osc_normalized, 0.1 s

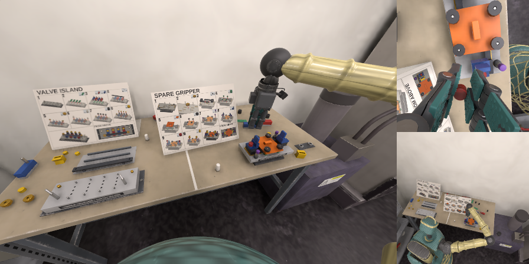R 606 -238 176, 1 0 -100, -98 20 0, 17. Base. Camera 136 0 501, 78 1 -63, 1 -100 0

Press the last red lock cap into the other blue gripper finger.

[0.010, -0.145, 0.014, 0.000, 0.000, 0.099, 1.00, 0.000, 0.000, 0.000]
